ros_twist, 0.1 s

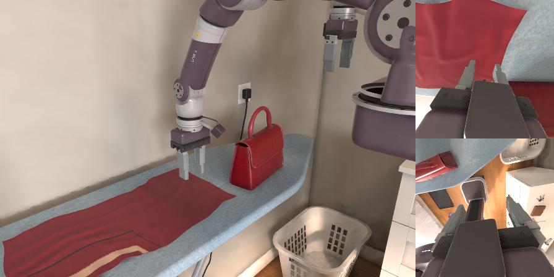R 339 -220 1179, 0 0 -100, 0 -100 0, 94. L 523 182 926, 0 0 -100, -4 -100 0, 43. Camera -63 704 1311, 66 -66 -35, -71 -71 -1

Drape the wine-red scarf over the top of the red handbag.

right_twist: {linear: {x: 0.000, y: 0.000, z: 0.000}, angular: {x: 0.00, y: 0.00, z: 0.00}}
right_gripper: {position: 0.094}
left_twist: {linear: {x: -0.001, y: -0.012, z: -0.113}, angular: {x: 0.00, y: 0.00, z: 0.00}}
left_gripper: {position: 0.043}
